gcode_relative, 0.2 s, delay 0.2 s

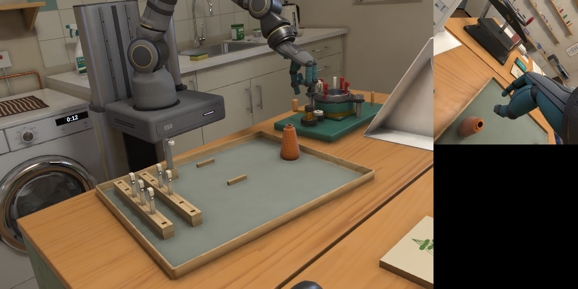R 557 91 1034, 0 0 -100, 99 -13 0, 13, tips 13 21 104, 13 57 105, 6 37 62. Base. Camera 1102 -629 1264, -72 59 -36, 66 75 -9

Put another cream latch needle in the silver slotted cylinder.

G91 G1 X1.7 Y-48.5 Z-0.7 A0.0 B0.0 C0.0 S13.5
